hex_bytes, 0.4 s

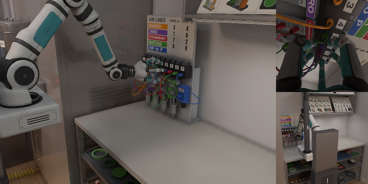R 108 313 1286, 90 8 42, 32 -78 -54, 57, tips 0 -36 146, 35 -11 147, 22 30 147, -22 30 147, -34 -11 146. Base. Camera 594, 0 32 95, 100 0 0

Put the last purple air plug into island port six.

7EF807650800800800A30800800800800800800800800800800800800800800800800800800
